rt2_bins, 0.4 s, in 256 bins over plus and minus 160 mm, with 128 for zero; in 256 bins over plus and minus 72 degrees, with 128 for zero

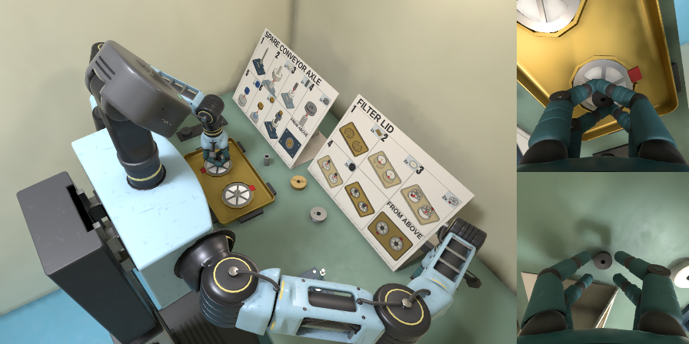R 566 -386 40, 0 1 -100, -99 -11 0, 31, tips 19 -23 131, 19 23 131, -19 23 131, -19 -23 131. L 334 285 32, 1 0 -100, -82 57 -1, 0, tips 21 -4 125, 19 -10 132, -19 5 125, -19 11 131. Base. Camera -19 -445 967, 36 51 -78, 82 -58 0

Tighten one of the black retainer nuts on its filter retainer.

0 128 127 110 127 129 128 213 128 135 128 128 124 128 128 123 128 128 133 129 128 128 128 128 129 146 255 129 157 141 128 90 154 128 92 149 128 164 153 128 128 128
